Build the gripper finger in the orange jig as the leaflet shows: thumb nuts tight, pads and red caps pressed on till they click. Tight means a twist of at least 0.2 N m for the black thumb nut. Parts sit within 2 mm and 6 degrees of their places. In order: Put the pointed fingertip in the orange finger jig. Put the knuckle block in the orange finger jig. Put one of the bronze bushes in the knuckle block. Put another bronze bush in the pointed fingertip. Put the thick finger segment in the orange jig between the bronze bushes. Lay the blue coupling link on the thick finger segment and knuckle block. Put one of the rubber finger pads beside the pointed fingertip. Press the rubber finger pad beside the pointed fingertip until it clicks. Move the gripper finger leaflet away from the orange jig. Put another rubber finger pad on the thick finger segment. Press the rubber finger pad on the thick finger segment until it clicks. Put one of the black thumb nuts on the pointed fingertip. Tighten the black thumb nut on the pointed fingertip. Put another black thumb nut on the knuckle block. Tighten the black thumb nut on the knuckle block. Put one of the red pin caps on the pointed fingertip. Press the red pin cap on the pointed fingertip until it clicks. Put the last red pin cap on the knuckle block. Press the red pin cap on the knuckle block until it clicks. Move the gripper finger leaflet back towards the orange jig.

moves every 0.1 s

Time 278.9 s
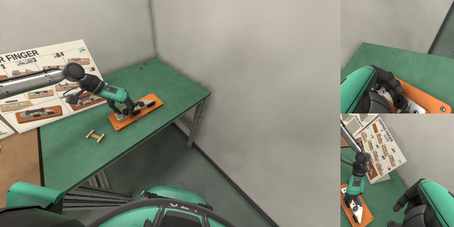C551 R492506349500600500409500542007t515531625i515563625m506543574r490540566l479539559e564497287 L449599336499600499402499480029t515475624i524431625m506432625r490459561l478460555e380534267

L500499499501452500500l501501503
L501499499501455500500r500501503
L501499499501457500500r500500502l501501502
L501500499501457500500l500500502
L501500500501457500500r500500501
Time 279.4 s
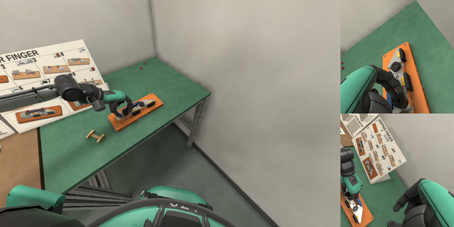C551 R492506349500600500409500542007t515531625i515563625m506543574r490540566l479539559e564497287 L449598336500600499445499417029t515475624i524431625m506431625r490460566l479462558e377533258

L501500500501455500500
L501499500501450500500
L502499501501446501500e514503543
L501499501501448501500
L500499501500457502500t500497500i500502500m500502500
